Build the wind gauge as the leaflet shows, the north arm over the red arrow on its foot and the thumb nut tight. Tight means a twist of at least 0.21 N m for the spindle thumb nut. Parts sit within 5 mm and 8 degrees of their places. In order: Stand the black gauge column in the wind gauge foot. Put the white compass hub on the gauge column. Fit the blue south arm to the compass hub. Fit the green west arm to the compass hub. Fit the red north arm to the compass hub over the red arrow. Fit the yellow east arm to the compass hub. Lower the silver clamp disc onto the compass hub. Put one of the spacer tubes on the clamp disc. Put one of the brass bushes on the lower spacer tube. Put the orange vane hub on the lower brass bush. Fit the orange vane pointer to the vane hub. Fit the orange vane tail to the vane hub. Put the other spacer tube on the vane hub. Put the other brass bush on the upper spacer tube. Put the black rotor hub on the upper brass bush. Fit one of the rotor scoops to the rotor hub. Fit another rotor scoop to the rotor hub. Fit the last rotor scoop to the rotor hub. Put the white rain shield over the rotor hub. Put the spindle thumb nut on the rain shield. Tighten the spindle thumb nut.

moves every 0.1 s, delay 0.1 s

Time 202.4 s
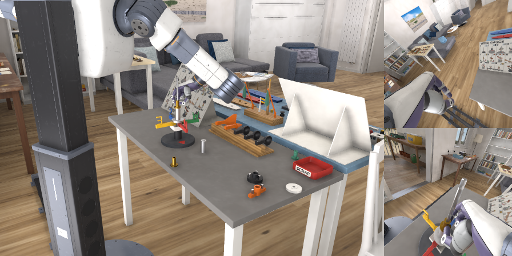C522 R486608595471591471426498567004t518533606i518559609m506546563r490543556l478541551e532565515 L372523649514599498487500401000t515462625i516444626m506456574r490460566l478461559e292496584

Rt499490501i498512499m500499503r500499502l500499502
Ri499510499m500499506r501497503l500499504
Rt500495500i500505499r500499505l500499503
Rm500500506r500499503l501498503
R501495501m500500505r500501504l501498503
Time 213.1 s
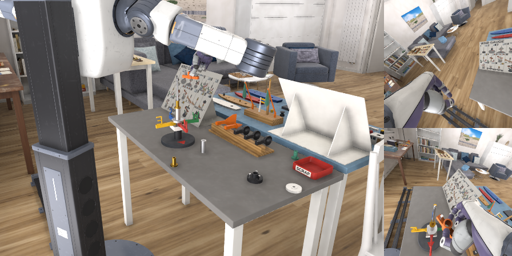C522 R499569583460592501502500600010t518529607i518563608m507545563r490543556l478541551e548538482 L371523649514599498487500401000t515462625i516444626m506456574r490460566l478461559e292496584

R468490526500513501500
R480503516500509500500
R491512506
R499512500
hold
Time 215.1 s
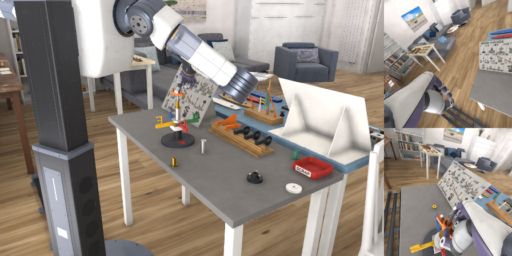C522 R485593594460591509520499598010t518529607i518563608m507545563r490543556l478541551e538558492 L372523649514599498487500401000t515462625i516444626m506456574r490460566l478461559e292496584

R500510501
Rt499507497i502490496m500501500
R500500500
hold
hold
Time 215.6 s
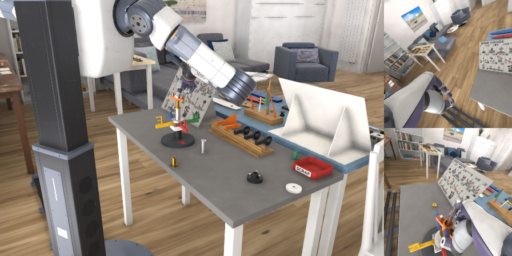C522 R485597594460591509520499598010t517529607i518563608m507545563r490543556l478541551e537560491 L372523649514599498487500401000t515462625i516444626m506456574r490460566l478461559e292496584

hold
hold
R500501500500500501500
R501501501500500502500
R501502501
hold
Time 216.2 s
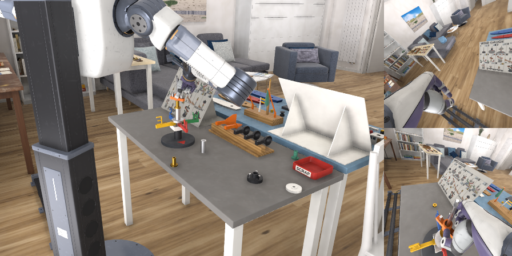C522 R485597595458590509520499598010t516529607i518563609m507545563r490543556l478541551e537560491 L371523649514599498487500401000t515462625i516444626m506456574r490460566l478461559e292496584

R500502500
R500503501
R499504501
R499505500
hold
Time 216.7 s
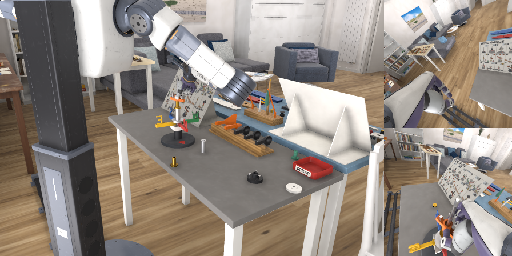C522 R485599595458590510520499598010t516529607i518563609m507545563r490543556l478541551e537560491 L371523649514599498487500401000t515462625i516444626m506456574r490460566l478461559e292496584

hold
hold
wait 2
R500500499
R500497499
R500496499501500501500
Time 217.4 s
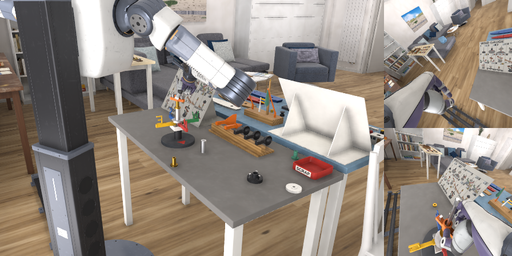C522 R486599595458590509520499598010t516529607i518563608m507545563r490543556l478541551e537560491 L371523649514599498487500401000t515462625i516444626m506456574r490460566l478461559e292496584

R500496499
R500498498501500500500
hold
hold
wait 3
Rt502507496
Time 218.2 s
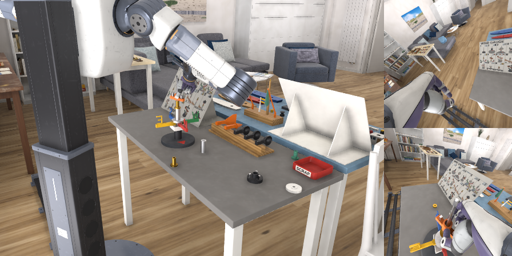C522 R485597594458590511520498598010t516529607i518563609m507545563r490543556l478541551e537560490 L372523649514599498487500401000t515462625i516444626m506456574r490460566l478461559e292496584

hold
hold
R501500501499500499500
R501501502498500499500
R501502501
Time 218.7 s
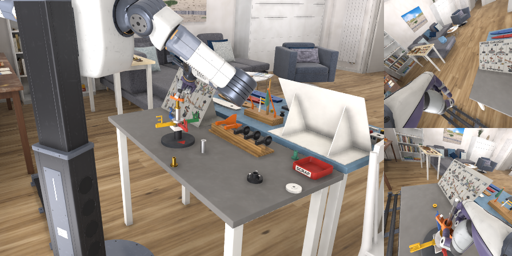C522 R486597594458590510520498598010t518529607i518563608m507545563r490543556l478541551e537560490 L372523649514599498487500401000t515462625i516444626m506456574r490460566l478461559e292496584

hold
R500503500500500499500
R500503500
R500504500
R500504500
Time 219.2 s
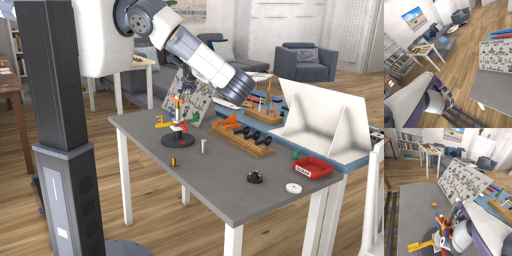C522 R486599595459591509520499598010t518529607i518563608m507545563r490543556l478541551e537560491 L372523649514599498487500401000t515462625i516444626m506456574r490460566l478461559e292496584

hold
hold
R500500500
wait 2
R500508499
R499516499
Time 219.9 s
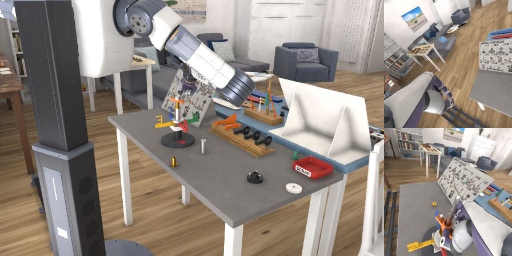C522 R486600595459591509520499598010t518529607i518563608m507545563r490543556l478541551e536561491 L372523649514599498487500401000t515462625i516444626m506456574r490460566l478461559e292496584

R499518500
R499513500
R500507500
hold
hold
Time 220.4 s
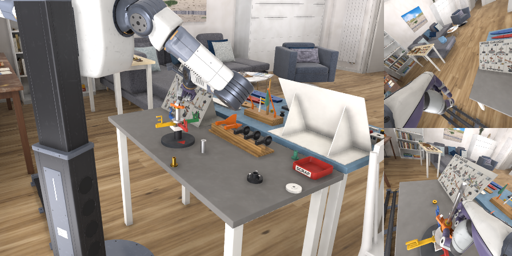C522 R486606595459591509520499598010t518529607i518563608m507545563r490543556l478541551e535563490 L372523649514599498487500401000t515462625i516444626m506456574r490460566l478461559e292496584

Rt500505497i501493496
Rt500502499i500497499
Rt500499500i500501500
Rt500496501i500503500
Rt500494500i500505500
Rt499491499i499512499m500499505r500498503l500499502
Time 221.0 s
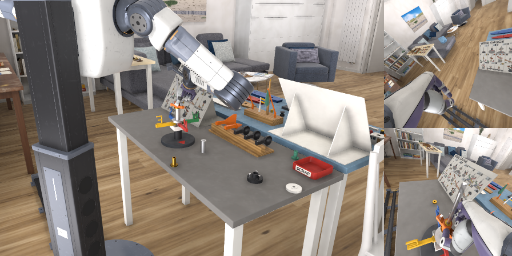C522 R486606594459591509520499598012t518528607i518564608m507545563r490543556l478541551e535563490 L371523649514599498487500401000t515462625i516444626m506456574r490460566l478461559e292496584

Rt499494499i499508499m500498507r500497504l500498505
Rm500498507r500499505l500499504
R500498500t499500500m500500506r500499503
R504491499m500500504r500500502l501500502
R510483498m500500503r500500502
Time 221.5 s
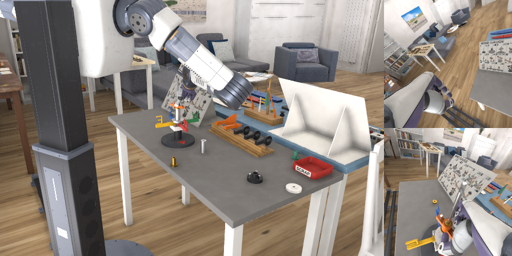C522 R486606594459591509520499598024t517520606i517574607m507543571r490541561l478540556e535563490 L371523649514599498487500401000t515462625i516444626m506456574r490460566l478461559e292496584

R521482496r500500502
R529486494r500500502l500500502
R528491494r500500502
R520494496r500500502
R510497498r500500502l500500501
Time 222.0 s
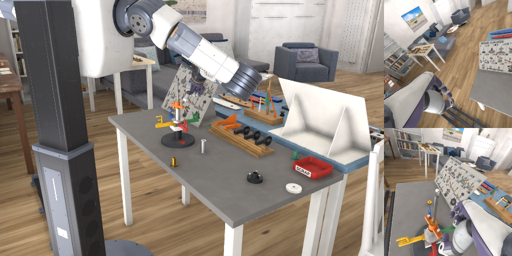C522 R496599592460591509520499598023t516520607i517574607m507543574r490540564l478540558e540554486 L372523649514599498487500401000t515462625i516444626m506456574r490460566l478461559e292496584

hold
hold
hold
hold
R508505504500496499500
